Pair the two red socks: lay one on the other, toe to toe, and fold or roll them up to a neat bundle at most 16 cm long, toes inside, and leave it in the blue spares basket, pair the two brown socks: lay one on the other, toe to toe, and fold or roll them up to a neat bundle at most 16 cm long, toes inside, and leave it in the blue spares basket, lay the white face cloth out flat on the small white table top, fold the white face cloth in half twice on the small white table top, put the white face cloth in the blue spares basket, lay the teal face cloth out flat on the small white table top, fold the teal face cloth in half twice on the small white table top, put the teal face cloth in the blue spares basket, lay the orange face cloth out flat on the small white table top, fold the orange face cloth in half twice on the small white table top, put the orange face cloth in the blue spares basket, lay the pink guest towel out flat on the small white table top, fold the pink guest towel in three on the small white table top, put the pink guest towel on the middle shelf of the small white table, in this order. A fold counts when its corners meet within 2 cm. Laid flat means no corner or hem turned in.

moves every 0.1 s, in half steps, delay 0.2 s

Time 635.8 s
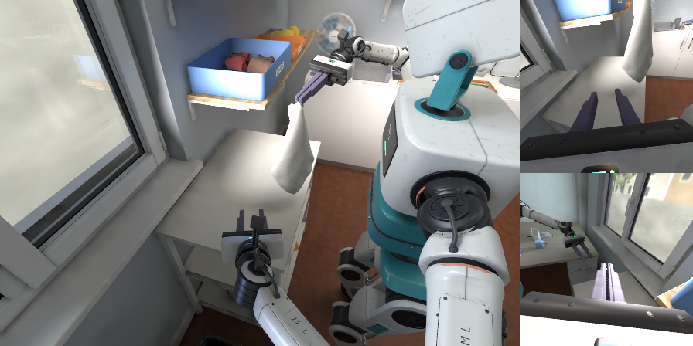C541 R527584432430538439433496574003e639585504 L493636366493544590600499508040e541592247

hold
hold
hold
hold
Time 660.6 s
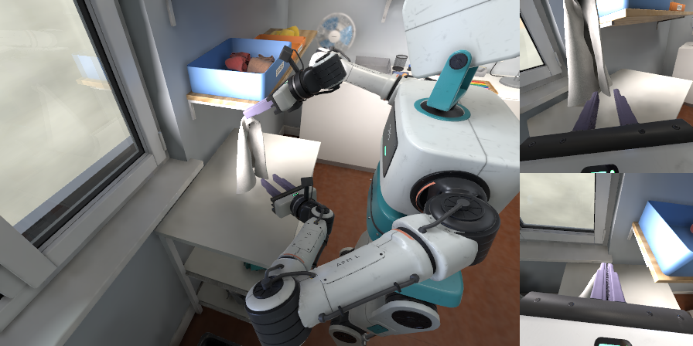C541 R489590423430560538545496589003e552574469 L505647412452528583587499550034e505604291

hold
hold
hold
hold
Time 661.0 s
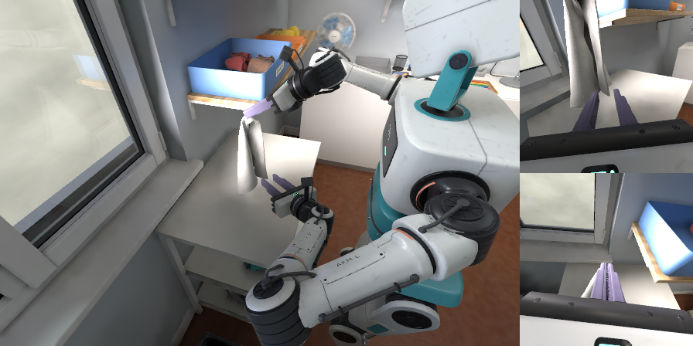C541 R489590423430560538545496589003e552574469 L505647412452528583587499550034e505604291

hold
hold
hold
L495502513500500500503
L491504525500500500496
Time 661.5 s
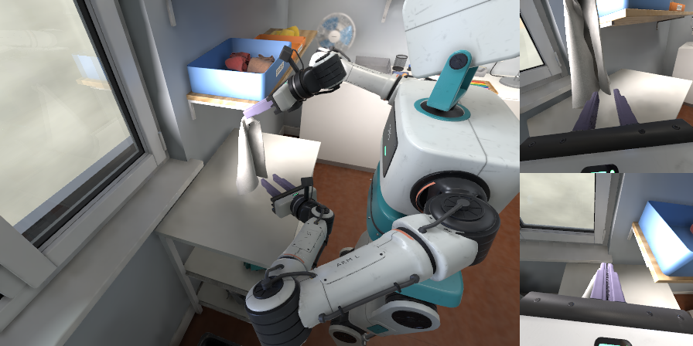C541 R489590423430560538545496589003e552574469 L505647412452528583587499550034e505604291

R500500502 L493508529
L493508527
L496506516
hold
